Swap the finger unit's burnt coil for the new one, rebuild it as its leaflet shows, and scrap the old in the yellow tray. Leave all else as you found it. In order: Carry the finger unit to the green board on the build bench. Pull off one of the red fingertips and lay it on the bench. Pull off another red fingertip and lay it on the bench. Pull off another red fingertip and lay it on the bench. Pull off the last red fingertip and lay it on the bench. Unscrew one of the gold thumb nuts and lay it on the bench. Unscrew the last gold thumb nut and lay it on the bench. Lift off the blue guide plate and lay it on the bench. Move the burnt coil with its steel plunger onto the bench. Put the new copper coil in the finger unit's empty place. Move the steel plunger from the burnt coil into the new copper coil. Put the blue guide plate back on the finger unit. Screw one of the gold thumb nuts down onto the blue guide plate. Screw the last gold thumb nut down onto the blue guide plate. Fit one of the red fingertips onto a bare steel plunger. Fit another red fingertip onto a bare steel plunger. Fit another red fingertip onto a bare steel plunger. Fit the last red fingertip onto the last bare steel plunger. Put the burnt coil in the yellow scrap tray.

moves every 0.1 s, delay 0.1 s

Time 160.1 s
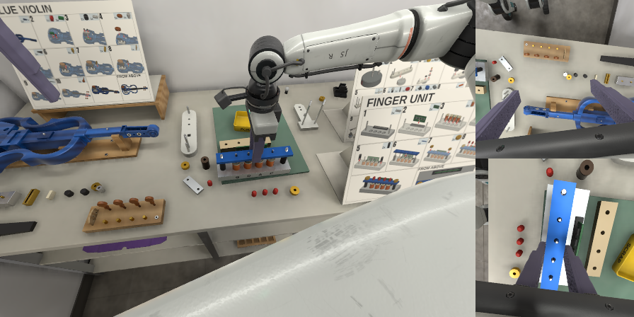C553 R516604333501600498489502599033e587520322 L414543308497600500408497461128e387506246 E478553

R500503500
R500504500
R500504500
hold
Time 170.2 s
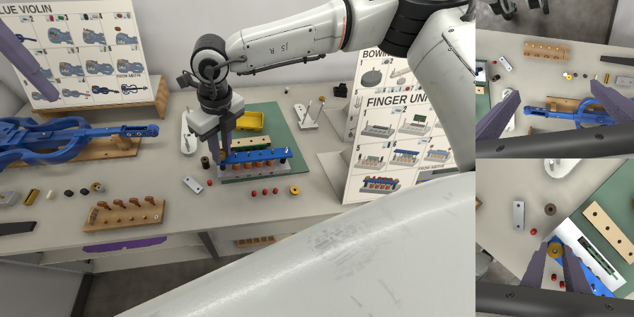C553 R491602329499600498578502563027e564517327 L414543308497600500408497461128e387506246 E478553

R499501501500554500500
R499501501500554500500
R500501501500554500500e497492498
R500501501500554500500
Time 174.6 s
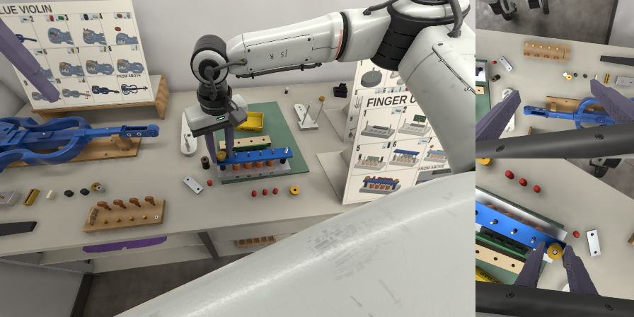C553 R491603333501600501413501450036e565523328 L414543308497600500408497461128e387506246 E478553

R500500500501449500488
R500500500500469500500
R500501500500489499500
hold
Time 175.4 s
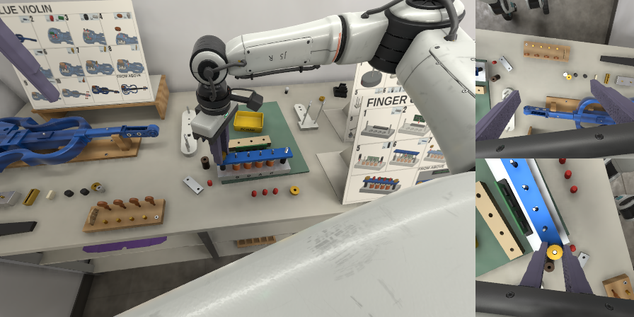C553 R490603333500600502456502410027e565524328 L414543308497600500408497461128e387506246 E478553

R500500500500544500500e499497500
R500500500500553500500
R500500500500554500500
R500500500500554500500e500494499
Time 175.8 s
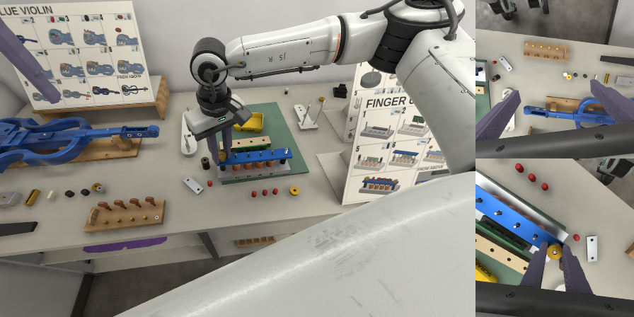C553 R491604333502600501411502455026e565524328 L414544308497600500408497461128e386507246 E478553

R500500500500555500500
R500500500500555500500
R500500500500555500500
R500500500500554500500
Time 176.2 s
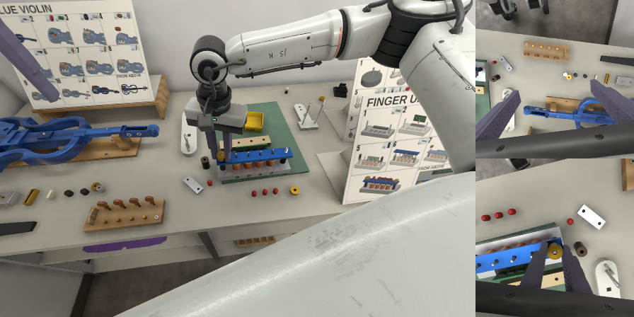C553 R493603332502600500407502535026e565521328 L414543308497600500408497461128e387506246 E478553

R500500500500554500500
R500500500500555500500e499493499
R500500500500555500500
R500500500500554500500
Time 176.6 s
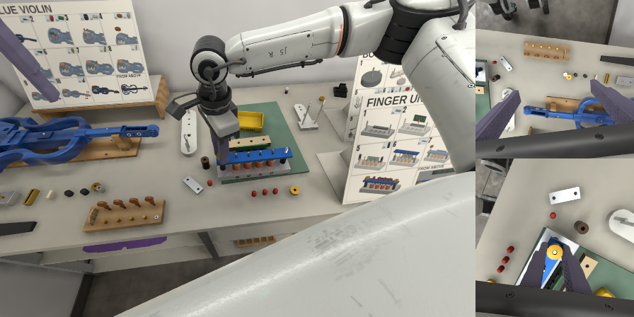C553 R492603330501600498463502593026e564520327 L414543308497600500408497461128e387506246 E478553

R500500500500555500500
R500500500500555500500
R500500500500554500500
R500500500500554500500e498493499
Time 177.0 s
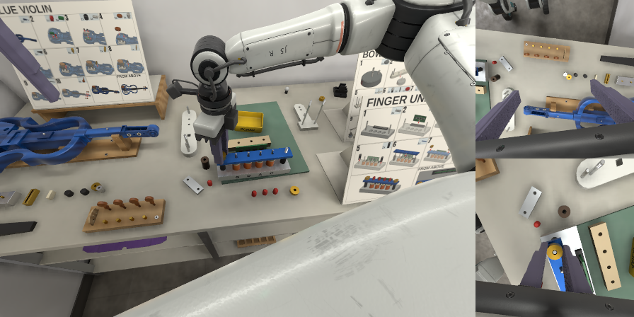C553 R491603329499600498544502590026e564519327 L414543308497600500408497461128e387506246 E478553

R500500500500555500500
R500500500500555500500
R500500500500555500500
R500500500500555500500
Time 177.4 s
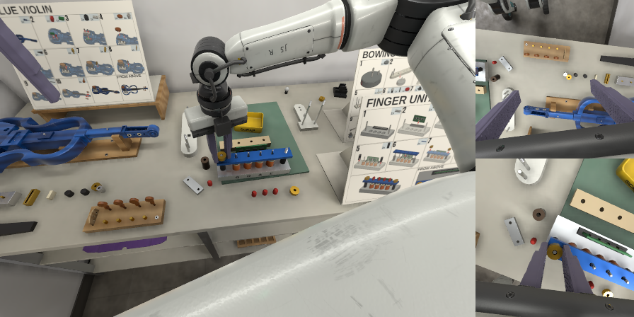C553 R490603329498600499596502529026e564517327 L414543308497600500408497461128e387506246 E478553

R500500500500554500500e497492498
R500500500500554500500
R500500500500555500500
R500500500500555500500
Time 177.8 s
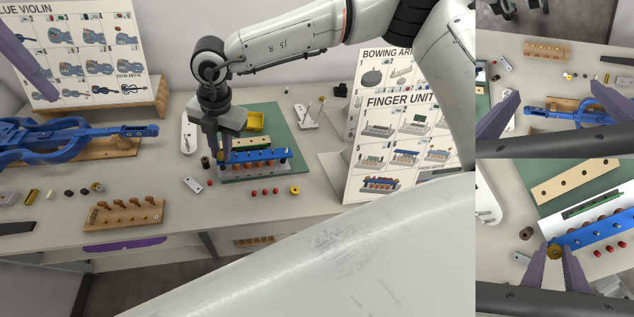C553 R489603331498600501586502449026e563513326 L414543308497600500408497461128e387506246 E478553

R500500500500551500500
R499500500500531500500
R499500500500511500500
hold
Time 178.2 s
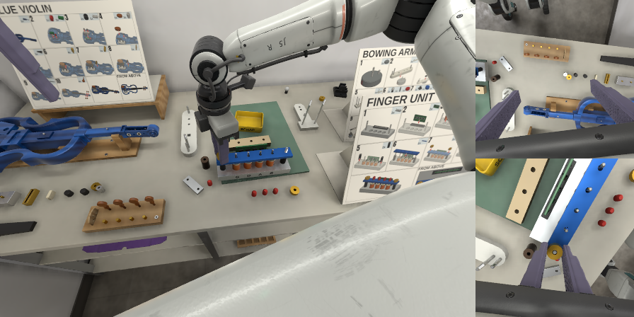C553 R489603332499600502543502410026e562512326 L414543308497600500408497461128e387506246 E478553

hold
R500500500500500500515
R500500500500500500509
hold
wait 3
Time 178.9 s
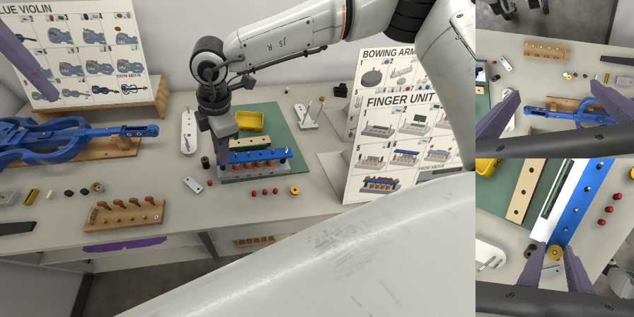C553 R489603332499600502542502409035e562512326 L414543308497600500408497461128e387506246 E478553

R500500500500496500500
R500500500500477500500e500500500
R500500500500456500500
R500500500500447500500
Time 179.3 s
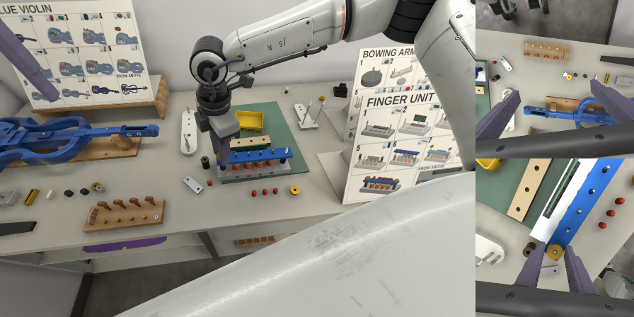C553 R489603331499600502555502416035e562512326 L414543308497600500408497461128e387506246 E478553

R501500500500446500500
R501500500500445500500
R500500500500445500500
R499500500500445500500e500504501
